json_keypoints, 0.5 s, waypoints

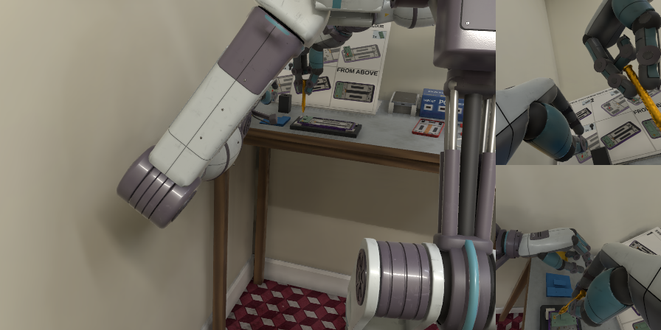R 589 258 938, 7 4 -100, 64 76 8, 0, tips 24 46 153, 26 70 155, 9 56 79. L 673 355 903, 88 -31 -36, -41 -10 -91, 0, tips 22 -45 154, 25 -71 155, 9 -54 93. Base. Camera -817 214 1254, 92 13 -37, 15 -99 3
{"right": {"points": [580.5, 254.0, 1057.7, 583.0, 250.8, 937.4, 595.8, 266.0, 938.9], "thumb": [23.8, 46.5, 153.2], "index": [26.2, 69.5, 155.2], "middle": [9.1, 55.5, 78.7]}, "left": {"points": [567.1, 392.4, 945.7, 668.5, 353.8, 893.5, 676.7, 355.8, 911.7], "thumb": [22.0, -45.3, 153.7], "index": [24.6, -70.8, 155.0], "middle": [8.6, -54.5, 92.6]}, "base": [0.0, 0.0, 0.000]}

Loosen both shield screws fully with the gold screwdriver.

{"right": {"points": [583.2, 252.0, 1062.4, 585.9, 250.4, 942.0, 594.8, 268.3, 943.6], "thumb": [27.2, 65.2, 146.5], "index": [27.3, 50.5, 148.1], "middle": [9.1, 55.6, 79.3]}, "left": {"points": [567.2, 392.4, 945.5, 668.5, 353.7, 893.1, 676.9, 355.8, 911.8], "thumb": [21.8, -45.4, 153.7], "index": [24.4, -70.8, 155.6], "middle": [8.6, -55.1, 92.7]}, "base": [0.0, 0.1, 0.000]}
